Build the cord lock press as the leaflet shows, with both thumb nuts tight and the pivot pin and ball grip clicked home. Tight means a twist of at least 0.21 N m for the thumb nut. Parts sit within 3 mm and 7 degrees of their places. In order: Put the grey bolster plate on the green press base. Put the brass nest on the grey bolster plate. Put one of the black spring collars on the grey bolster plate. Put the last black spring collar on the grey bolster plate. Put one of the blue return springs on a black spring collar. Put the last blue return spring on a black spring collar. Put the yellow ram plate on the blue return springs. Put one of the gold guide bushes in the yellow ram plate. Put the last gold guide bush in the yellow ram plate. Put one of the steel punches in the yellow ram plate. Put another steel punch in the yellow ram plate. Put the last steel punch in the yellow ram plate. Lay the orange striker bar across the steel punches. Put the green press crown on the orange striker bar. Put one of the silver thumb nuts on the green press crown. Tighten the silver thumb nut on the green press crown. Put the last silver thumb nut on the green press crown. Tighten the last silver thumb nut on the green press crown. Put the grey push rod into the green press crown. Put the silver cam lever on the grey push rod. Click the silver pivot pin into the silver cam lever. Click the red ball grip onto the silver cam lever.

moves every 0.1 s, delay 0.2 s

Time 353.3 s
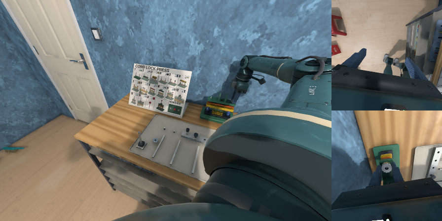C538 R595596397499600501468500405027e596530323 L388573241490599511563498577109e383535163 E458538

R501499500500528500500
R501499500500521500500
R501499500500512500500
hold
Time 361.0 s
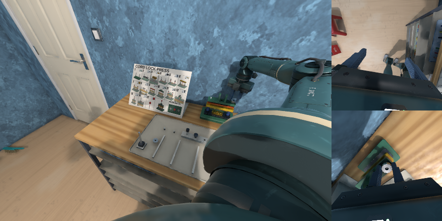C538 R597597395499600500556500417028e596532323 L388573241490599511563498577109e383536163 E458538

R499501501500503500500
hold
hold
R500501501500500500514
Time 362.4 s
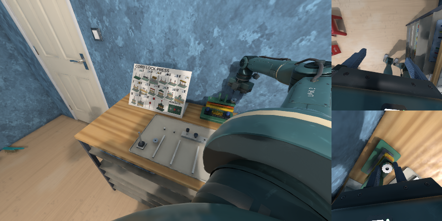C538 R597597395499600500549500413036e596532323 L388573241490599511563498577109e383535163 E458538

R497483498500498500504
R493485496500494500500
R489490494500490500500
R486494491500486500500
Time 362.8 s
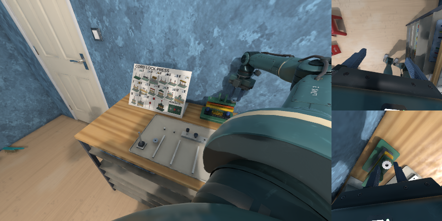C538 R596590395499600500551500414040e596529322 L388573241490599511563498577109e383535163 E458538

R483496489500483500500
R478497487500481501500
R471497486499479503500
R474498487499479502500
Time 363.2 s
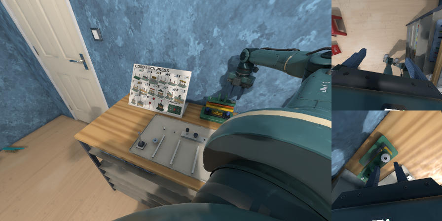C538 R593588391501600500565499424039e597524319 L387573241490599511563498577109e382535163 E458538

R481497489500481500500
R483496488500481500500
R482496487499481500500
R480498488499481500500
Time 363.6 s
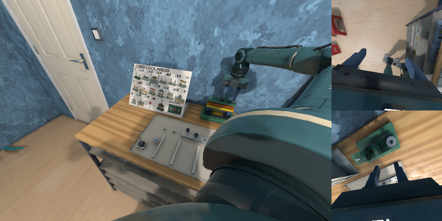C538 R584587386499600500584500446040e599520316 L388573241490599511563498577109e383535163 E458538

R479500489500481500500
R476503489500482501500
R473505489500482501500
R471506490500481500500
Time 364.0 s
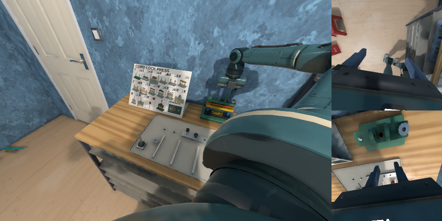C538 R576586381500600499596500471040e600518314 L388573241490599511563498577109e383535163 E458538

R470507490500481500500
R470508489500482500500
R470508489500481500500
R471508489499481500500
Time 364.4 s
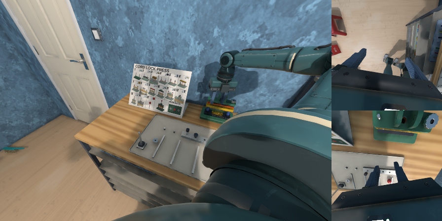C538 R565588377500600499600500498040e600519315 L388573241490599511563498577109e383535163 E458538

R472508489499481500500
R472507489500482500500
R472506489500481500500
R472507489500481500500
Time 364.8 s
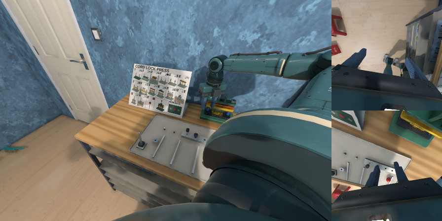C538 R552592372501600499596500529040e598524319 L388573241490599511563498577109e383535163 E458538

R472507490500482501500
R471507490500482501500
R470507490500481500500
R471508490500481500500
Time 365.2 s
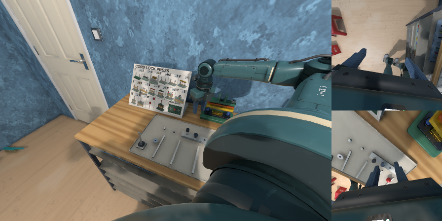C538 R541595368500600499585500553040e596532323 L388573241490599511563498577109e383535163 E458538

R471508490500481500500
R471507489500481500500
R470506489500481500500
R470506489500482500500
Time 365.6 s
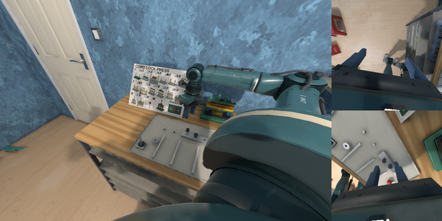C538 R529598364501600499566500575040e590546329 L388573241490599511563498577109e383535163 E458538

R471507489500482500500
R471507489500481500500
R471507489500481500500
R471508490500482500500
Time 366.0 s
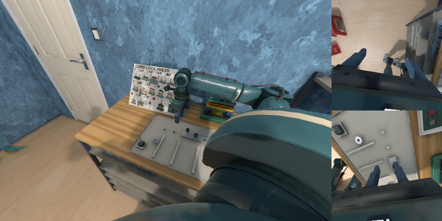C538 R518600361501600499547500588040e584555332 L388573241490599511563498577109e383535163 E458538

R471509490500483500500
R470512491500486500500
R470517491500489500500
R471523492500494500500
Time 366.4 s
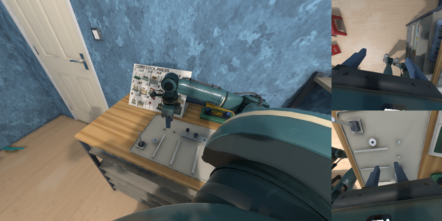C538 R506604357501600500521500598040e573564336 L388573241490599511563498577109e383535163 E458538

R473526493
R479526495
R485523496
R492521498
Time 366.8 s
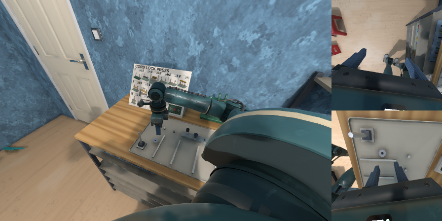C538 R492614354502600500511500599040e561574337 L388573241490599511563498577109e383535163 E458538

R496520499
R499518499
R499515500
R500513501
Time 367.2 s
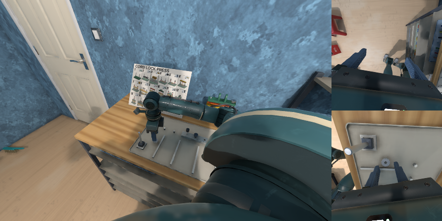C538 R489622353502600500511500599040e559577336 L388573241490599511563498577109e383535163 E458538

R501512500
R501511499
R500508500
hold
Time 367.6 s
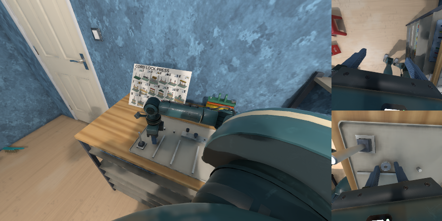C538 R489628353501600500511500599040e559579335 L388573241490599511563498577109e383535163 E458538

R500501500
hold
hold
hold
R500500499500507500496
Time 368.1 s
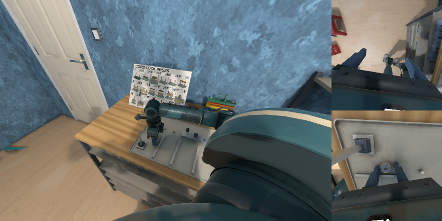C538 R489630353501600500511500599040e559579335 L388573241490599511563498577109e383535163 E458538

R500500498500514500460
R500500498500511500500
hold
hold
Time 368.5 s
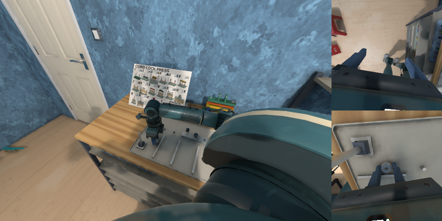C538 R489630352501600500523500597028e559580334 L388573241490599511563498577109e383535163 E458538

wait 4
R500496500
R501491500
R502484501
R503479501
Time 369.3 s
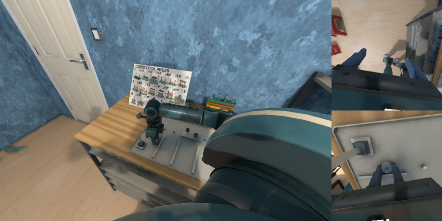C538 R489628352501600500524500597027e559579334 L388573241490599511563498577109e383535163 E458538

R506475503
R510474506500499500500
R519476512500498500500
R527479516500496500500
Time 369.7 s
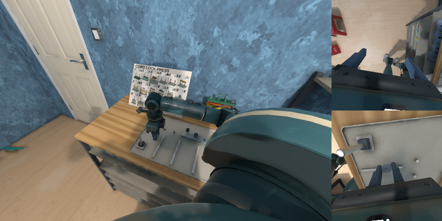C538 R492618354501600500524500597027e561576336 L388573241490599511563498577109e383535163 E458538

R532481520500495500500
R533482522500495500500
R535483523499496500500
R535483522500496499500
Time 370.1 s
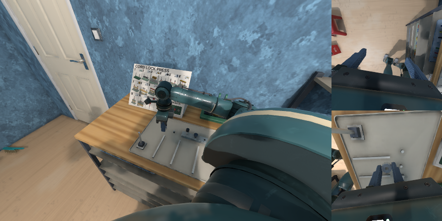C538 R504610362501600500518500598027e572567336 L388573241490599511563498577109e383535163 E458538

R535483522500495499500
R535482522500495500500
R536481522500495500500
R536482522500495500500
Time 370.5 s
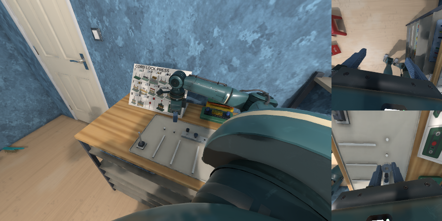C538 R519603371501600500511500599027e581558333 L388573241490599511563498577109e383535163 E458538

R536482523500495500500
R536483523500495500500
R536483523501495499500
R536483523501496499500
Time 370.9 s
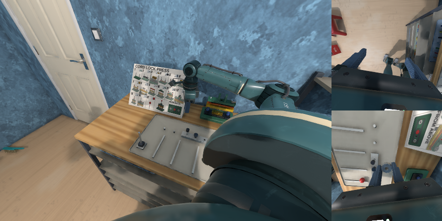C538 R534595381501600500504500600027e588549330 L388573241490599511563498577109e383535163 E458538

R535482522500496500500
R535483522500495500500
R534486523500495499500
R534490525500495499500
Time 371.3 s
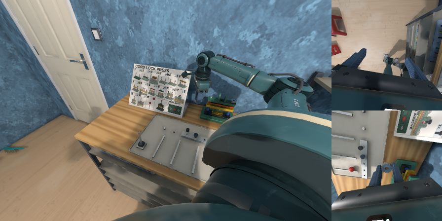C538 R547589389501600500498500600027e590545329 L388573241490599511563498577109e383535163 E458538

R531494527500496500500
R529498527501496500500
R525500524501496499500
R522501522501497499500
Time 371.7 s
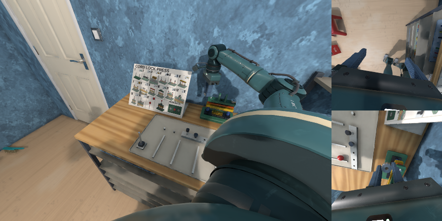C538 R562585402501600500490500600027e586548332 L388573241490599511563498577109e383535163 E458538

R517501518500497499500
R513501514
R509500510
R507500507501499500500
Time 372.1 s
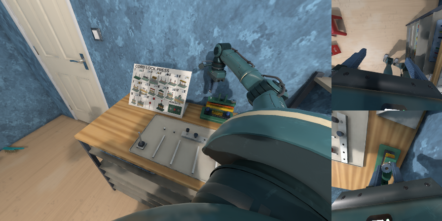C538 R570585409501600500486501599027e581550335 L388573241490599511563498577109e383535163 E458538

hold
hold
R500499500
hold
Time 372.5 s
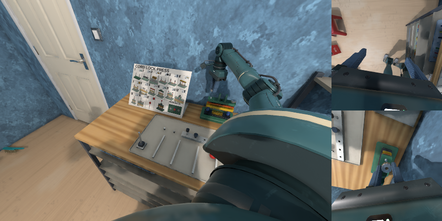C538 R572585411501600500485500599027e578550337 L388573241490599511563498577109e383535163 E458538

hold
hold
R500503500
R500507500
R500511500
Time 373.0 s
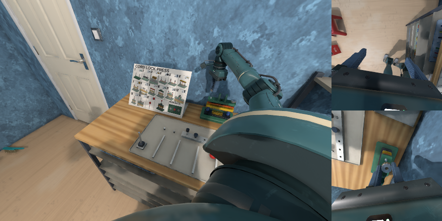C538 R572586411501600500485500599027e579550337 L388573241490599511563498577109e383535163 E458538

R501513500
R501513499
R500511499
R500508500
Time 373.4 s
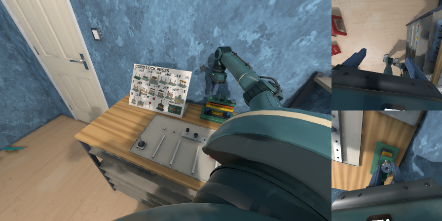C538 R572591411501600500485500599027e580551336 L388573241490599511563498577109e383535163 E458538

R500506500499500500500
R500505500
R500504500
R500504500
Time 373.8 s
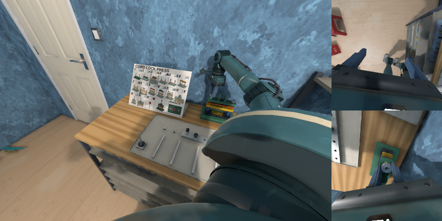C538 R572594411501600500485501599027e579552336 L388573241490599511563498577109e383535163 E458538

R500503500
R500503500
R500503500
R500503500
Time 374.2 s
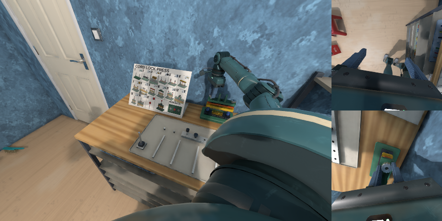C538 R572595411501600500485501599027e580552336 L388573241490599511563498577109e383536163 E458538

hold
hold
R500501501
R500502500500502500500
R500502501500511500500
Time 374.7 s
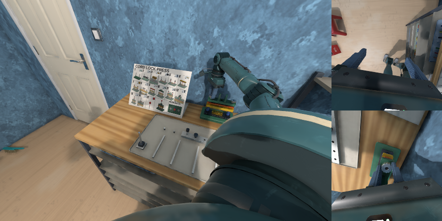C538 R572596411501600499485501599027e580552336 L388573241490599511563498577109e383535163 E458538

R500502501500522500500
R500502501501535500500
R500502501500546499500
R500502501500552500500
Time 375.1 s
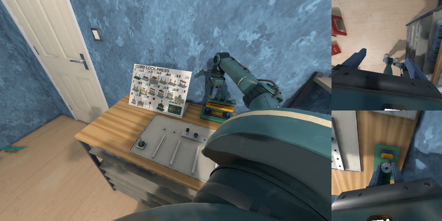C538 R573596410501600500515500599027e580553336 L388573241490599511563498577109e383536163 E458538

R500502501500554500500
R500502501500553500500e500499500
R500502501500553500500
R500502501500553500500
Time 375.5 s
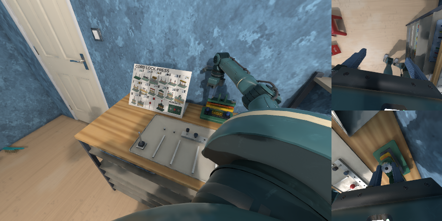C538 R572596408501600499578500562027e579554336 L388573241490599511563498577109e383536163 E458538

R500501501500553500500
R500501501500553500500
R500501501501553499500
R500501501501553499500
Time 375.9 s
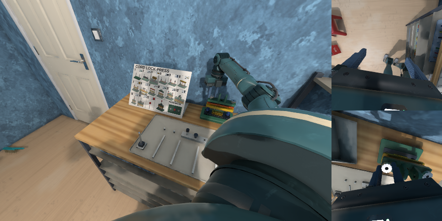C538 R571596406500600498600500500027e579554336 L388573241490599511563498577109e383536163 E458538

R500501501500552500500
R500501501500552500500
R501501501500553500500
R501501501500553500500
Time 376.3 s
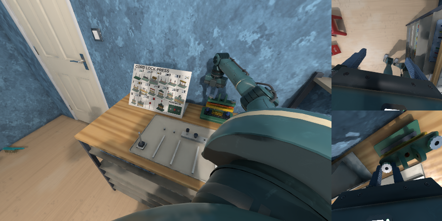C538 R568596406499600499566500425027e578556336 L388573241490599511563498577109e383536163 E458538

R501501501500553500500e500501500
R501501501500553499500
R501501501500552499500
R501501501500552500500
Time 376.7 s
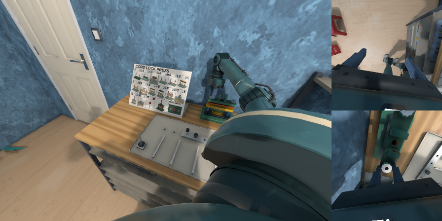C538 R567596408499600500505500400027e577556336 L388573241490599511563498577109e383535163 E458538

R501501501500551500500
R501501501500542499500
R501501501500531499500
R501501501500517500500
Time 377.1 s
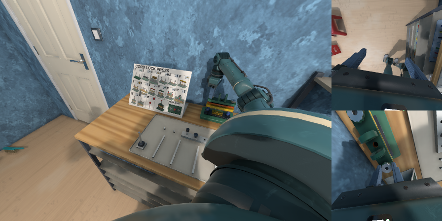C538 R567596410499600501432500427027e576558337 L388573241490599511563498577109e383535163 E458538

hold
hold
R501501501500500500514
R501501501501500500508
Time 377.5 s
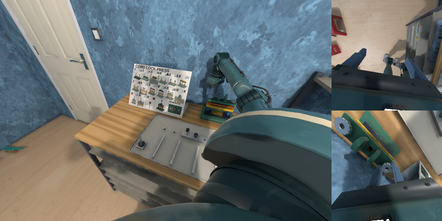C538 R567596411499600501422500438027e576559337 L388573241490599511563498577109e383535163 E458538

hold
hold
R500499500500498500500
R500500500500489500500
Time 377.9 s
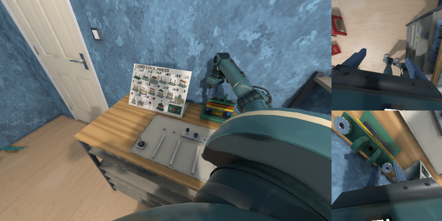C538 R567596411499600501422500438035e576559336 L388573241490599511563498577109e383535163 E458538

R500500500499478500500
R500500500500464499500
R500499500500454500500
R500500500500449500500
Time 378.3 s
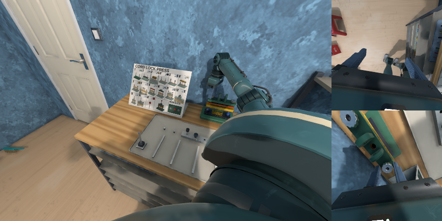C538 R567596410499600501437500422035e576558336 L388573241490599511563498577109e383535163 E458538

R500500500500447500500
R500500500500447500500
R501500500500448500500
R500500500500448500500e504493499
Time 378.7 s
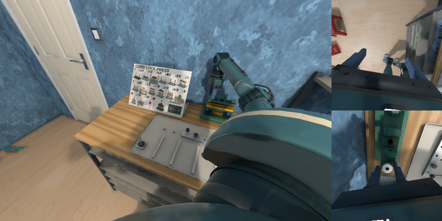C538 R567596408499600500506500400035e577557336 L388573241490599511563498577109e383535163 E458538

R500500500499447500500
R500500500499447500500
R500501500500448500500
R500500500500448500500
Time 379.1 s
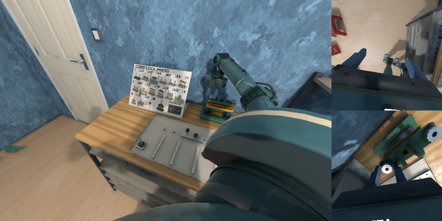C538 R569597407499600499580500440035e578555336 L388573241490599511563498577109e383536163 E458538

R500499500500448500500
R499500500500448500500
R500501500500447500500
R500500499500448500500
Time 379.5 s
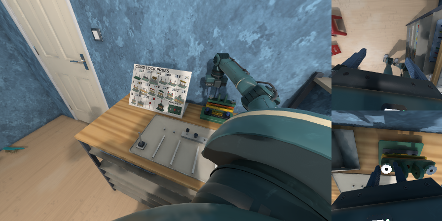C538 R571596407500600499600500501035e579555336 L388573241490599511563498577109e383536163 E458538

R500500500500448500500
R500500500499448500500
R500500500499447500500
R500500500500447500500
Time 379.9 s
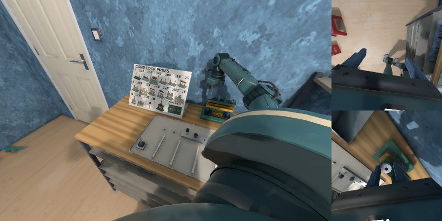C538 R573597409501600499565500576035e579554336 L388573241490599511563498577109e383536163 E458538

R501500500501450500500
R501499500500459500500
R500499500500469500500
R499500500500484500500
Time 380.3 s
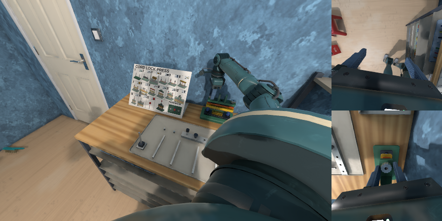C538 R573597410501600500506500600035e580553336 L388573241490599511563498577109e383536163 E458538

R500500500500494500500
hold
R500500500500500500465
hold
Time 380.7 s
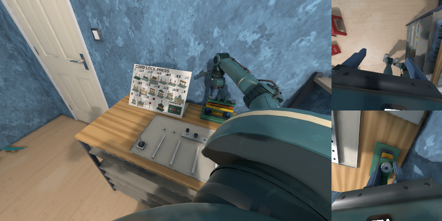C538 R573596411501600500484500599035e580553336 L388573241490599511563498577109e383536163 E458538

R500500500
hold
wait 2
R500500501500502500500
R500500501500511500500
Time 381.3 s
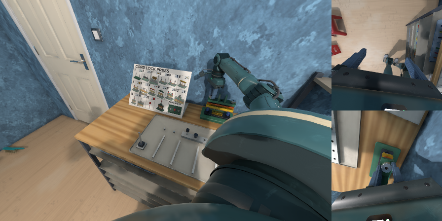C538 R572596411501600500485501599027e580553336 L388573241490599511563498577109e383536163 E458538

R500500501500522500500
R500500501500536500500
R500500501501547500500
R500500501501552500500
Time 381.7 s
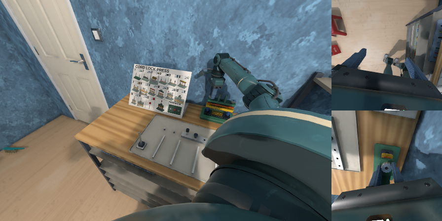C538 R573596410501600499514501599027e579553336 L388573241490599511563498577109e383536163 E458538

R500500501500552500500e500499500
R500500502500553500500
R500500502501554500500
R500500502501553500500
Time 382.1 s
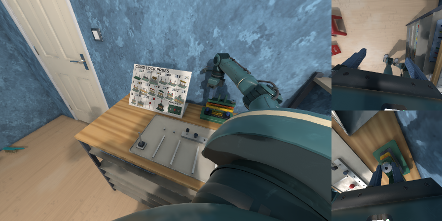C538 R573596408501600498578501563027e579553336 L388573241490599511563498577109e383536163 E458538

R500500502501553500500
R500500502501554499500
R500500503500554500500
R501500503501553500500
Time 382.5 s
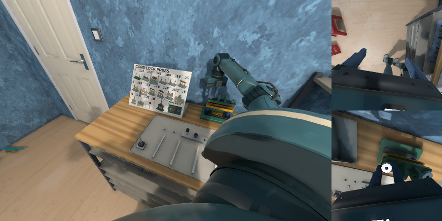C538 R571596406500600498600500491027e579555336 L388573241490599511563498577109e383536163 E458538

R501500503501553499500
R501500502501553499500
R501500502501553499500e501500500
R502500502501553499500
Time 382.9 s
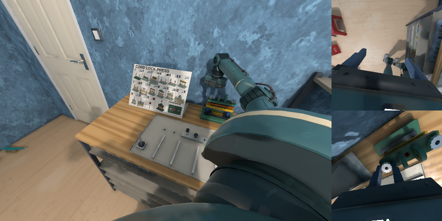C538 R568596406499600499566500425027e578556336 L388573241490599511563498577109e383536163 E458538

R502500502501553499500
R502500501501553499500
R502500501500553499500
R502500501500553499500
